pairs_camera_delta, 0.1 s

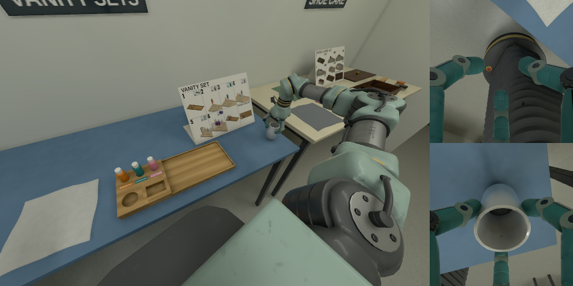R 318 -84 771, 3 63 77, 95 23 -23, 49, tips 0 -33 146, 28 16 146, -28 16 146. L -447 253 257, 0 71 70, -7 -70 71, 43, tips 0 30 147, 25 -15 147, -26 -15 147. Base. Camera 560, 0 -71 -70

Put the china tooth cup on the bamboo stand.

R: position x=-35 y=-3 z=-32 grip=-15 thumb thumb_x=+0 thumb_y=+14 thumb_z=-5 index index_x=-19 index_y=-11 index_z=-8 middle middle_x=+18 middle_y=-11 middle_z=-8 | L: position x=+0 y=+0 z=+0 grip=+1 index index_x=+1 index_y=-1 index_z=+0 middle middle_x=-1 middle_y=-1 middle_z=+0
